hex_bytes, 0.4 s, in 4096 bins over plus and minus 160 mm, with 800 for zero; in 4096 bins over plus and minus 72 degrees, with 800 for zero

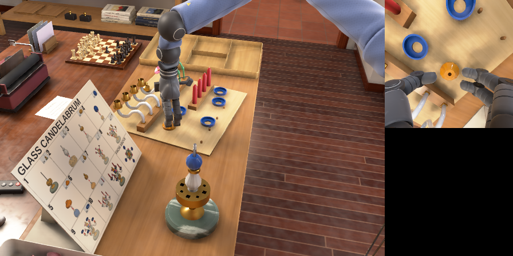R -60 819 1160, 0 100 -1, 25 -1 -97, 49, tips 0 -37 160, 15 35 161, -15 35 161. Base. Camera 861, 2 59 80, 100 -3 0

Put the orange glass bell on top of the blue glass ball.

7FD80392F800800800AD5800800800800800800800800800800800800
